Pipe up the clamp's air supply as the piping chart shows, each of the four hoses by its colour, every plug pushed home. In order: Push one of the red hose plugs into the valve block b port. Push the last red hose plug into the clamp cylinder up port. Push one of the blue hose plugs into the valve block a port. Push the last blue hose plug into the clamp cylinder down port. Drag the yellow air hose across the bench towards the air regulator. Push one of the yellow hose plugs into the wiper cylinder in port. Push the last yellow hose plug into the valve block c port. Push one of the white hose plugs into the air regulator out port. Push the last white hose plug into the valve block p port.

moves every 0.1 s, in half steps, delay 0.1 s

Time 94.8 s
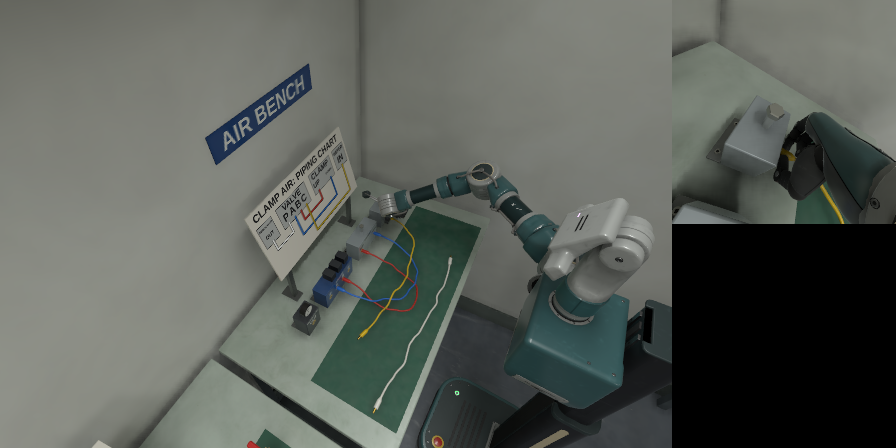C547 R537760496489599507557501582001t517535605i519556608m506545562r490543556l478541551e602677454

R485496507
R482496510
R479496510
R479496510
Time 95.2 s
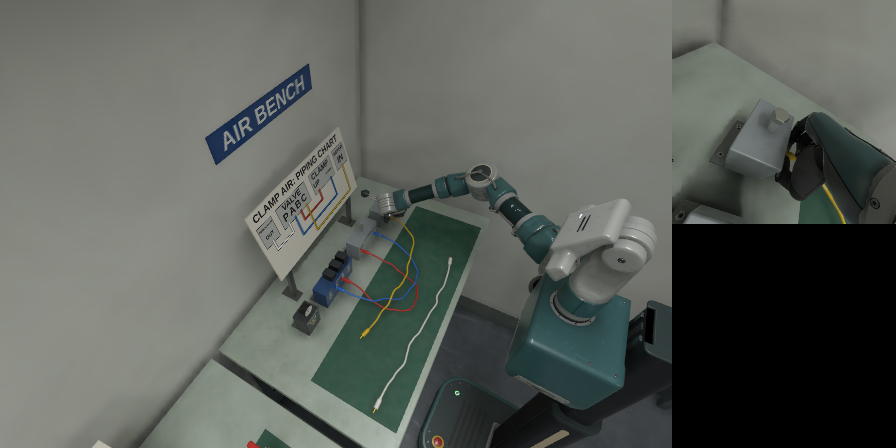C547 R536760497489599507557501582000t515535605i519556608m506545562r490543556l478541551e599678454

R482496507
R484496509t505518489i504482487
R484494509
hold
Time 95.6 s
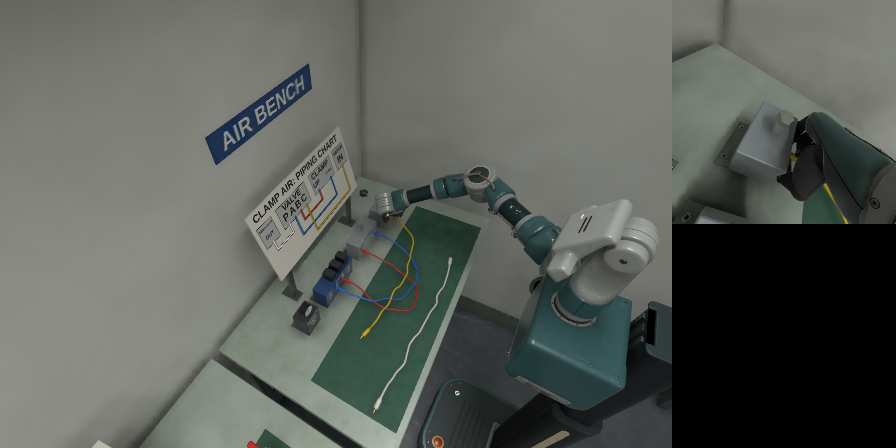C547 R535760498489599507557500582000t512536605i519556608m506545562r490543556l478541551e598678453

R490494503
R496496498
R503496495
R508496493
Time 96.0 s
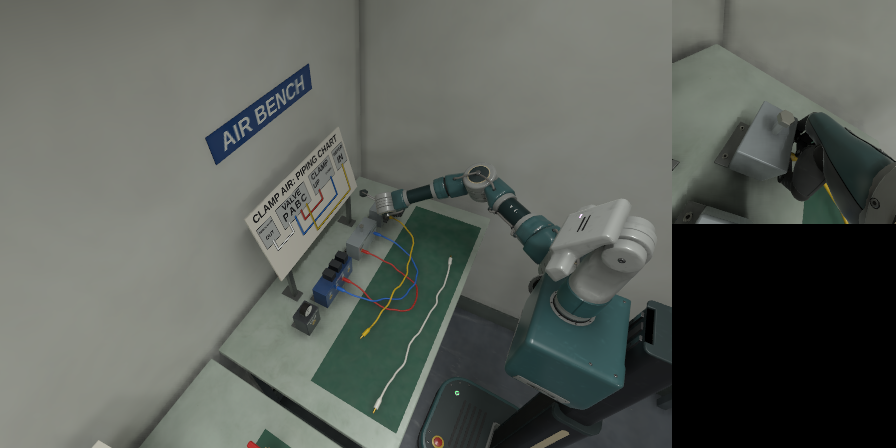C547 R535760497489599507557501582000t513536605i519556608m506545562r490543556l478541551e599678454

R508496491
hold
hold
hold
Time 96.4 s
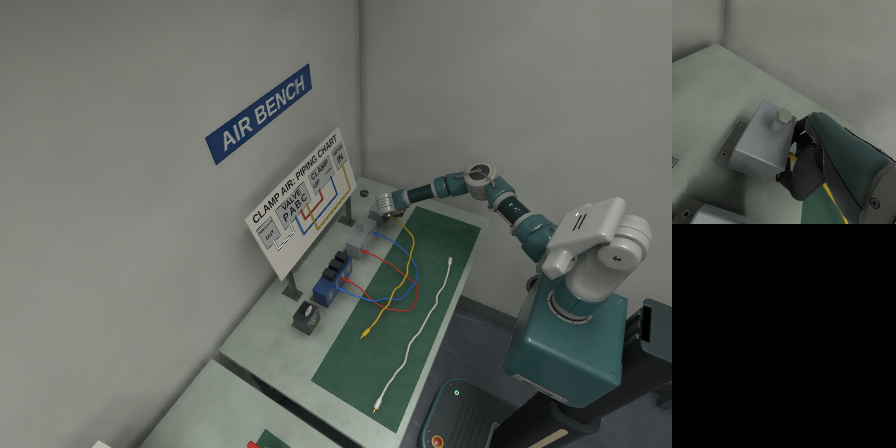C547 R535760497489599507556501583000t515536605i519556608m506545562r490543556l478541551e601677454

R502498496t502510495i502490494
R502498499t499500500i500499500
Rt500499500i500501500
Rt500498500i499501500
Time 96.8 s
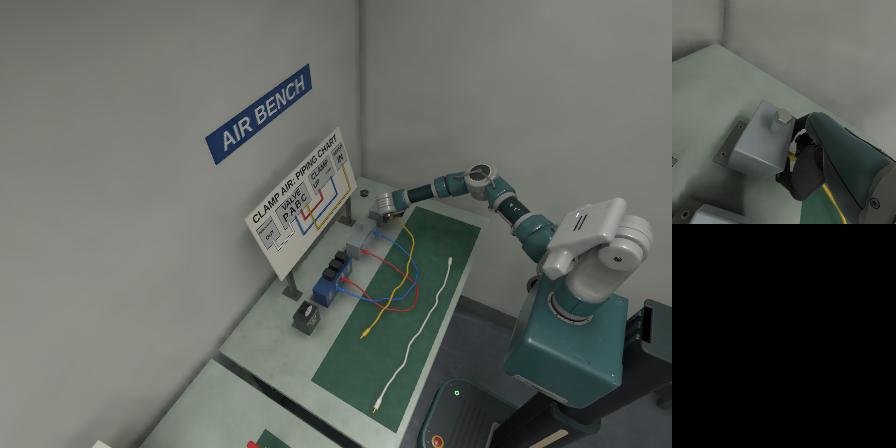C547 R536760497489599507556501583002t515535606i520558609m506545562r490543556l478541551e600677454

Rt500498499i499501499
R502496496t500497499i499502499
R505484488t500496500i499503499
R506470474t500497500
